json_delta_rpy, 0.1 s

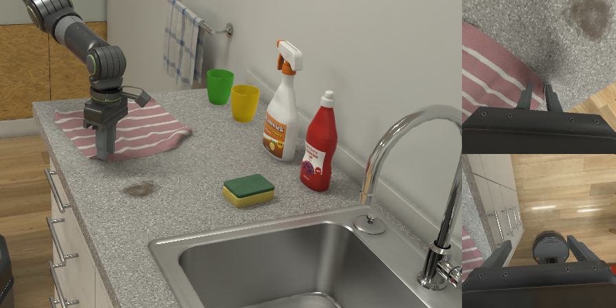R 612 114 1051, 0 0 -100, 0 -100 0, 110. L 660 414 936, 0 0 -100, 70 -72 0, 25. Camera 1968 66 1643, -79 40 -46, 41 91 9

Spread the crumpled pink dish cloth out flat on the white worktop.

{"left": {"position": {"x": -0.8, "y": 0.6, "z": 7.4}, "grip": 0.29}}
